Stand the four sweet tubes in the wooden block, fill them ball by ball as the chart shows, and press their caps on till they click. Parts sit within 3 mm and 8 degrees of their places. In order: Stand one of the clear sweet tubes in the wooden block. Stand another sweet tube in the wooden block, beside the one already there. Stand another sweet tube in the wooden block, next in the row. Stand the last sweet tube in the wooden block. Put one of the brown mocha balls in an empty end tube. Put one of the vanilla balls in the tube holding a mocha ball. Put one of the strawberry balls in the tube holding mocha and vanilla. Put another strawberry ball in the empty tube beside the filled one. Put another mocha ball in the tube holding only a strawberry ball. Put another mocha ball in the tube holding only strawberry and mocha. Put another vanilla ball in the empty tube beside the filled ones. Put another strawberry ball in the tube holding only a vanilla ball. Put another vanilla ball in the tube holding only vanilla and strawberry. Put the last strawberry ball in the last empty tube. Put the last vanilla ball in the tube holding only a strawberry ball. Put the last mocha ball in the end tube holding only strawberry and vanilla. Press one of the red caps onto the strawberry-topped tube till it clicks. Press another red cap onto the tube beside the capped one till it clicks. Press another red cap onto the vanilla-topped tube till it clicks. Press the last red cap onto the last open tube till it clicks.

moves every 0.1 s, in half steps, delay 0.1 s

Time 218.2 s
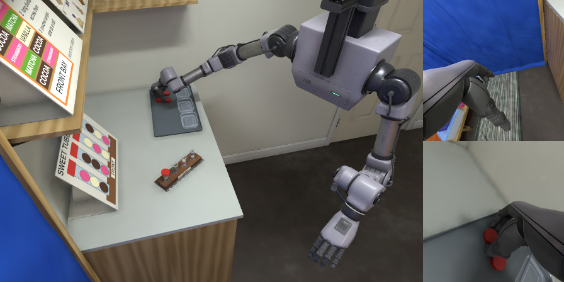C544 R420755599500600500431500572043t515518625i523576626m505576625r489540566l473538559e517681582 L584722361500600500572500569096t515512623i526395624m505394625r484394622l460398603e649718425

hold
Rt500502500i500497500m500498500
Rt500505500i499494500m500495500
Ri499493500
Rt500505500i499493500m500495500
Rt500505500i499493500m500495500
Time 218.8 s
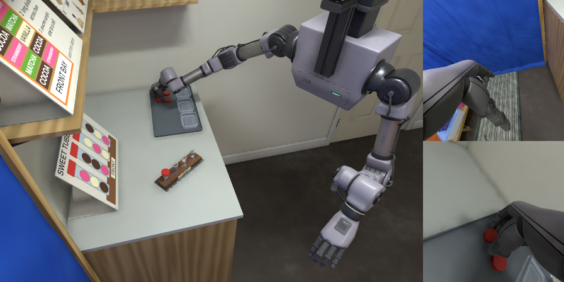C544 R420755599500600500431500572035t515521625i523571626m505572625r489540566l473538559e517682582 L584722361500600500572500569096t515512623i526395624m505394625r484394622l460398603e649718425

Ri499493499m500495500
R501502498t500499500i500498499m500495500
Rt500503499i500496499m500499500
R500502500t501513497i499492498m500497498r500500499
R500494500t502523494i499488497m500493497r500500497l500500497
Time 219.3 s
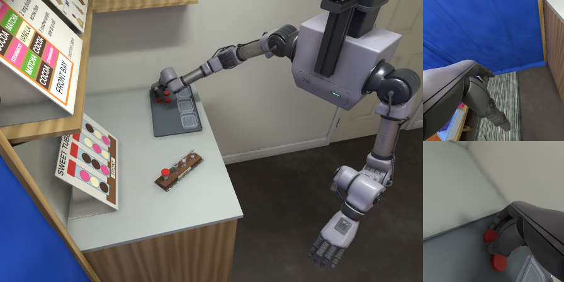C544 R420755599500600500431500572030t515522625i522567626m505567626r489540566l473538559e517682582 L584722361500600500572500569096t515512623i526395624m505394625r484394622l460398603e649718425

R500484500t503529491i499485496m500489496
R499474502m500489496r500500497
R499470502t503526492i499484495r500500497l500500498
R500474500t502518495i499487496m500492497l500500498
R501482498r500500497l500500498
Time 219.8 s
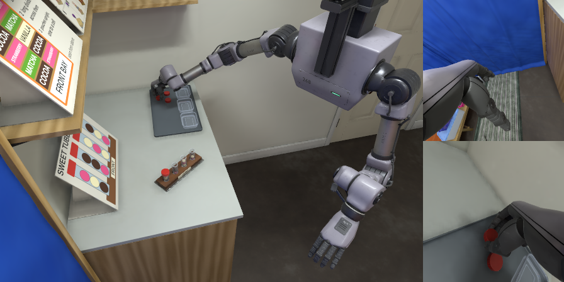C544 R420751599500600500431500572026t515525624i522566626m505567625r489540562l473538556e517677585 L584722361500600500572500569096t515512623i526395624m505394625r484394622l460398603e649718425

R500490500i499488497r500501497l500501498
Rl500501498
R500500500
Rr500501498l500501498
R501498498
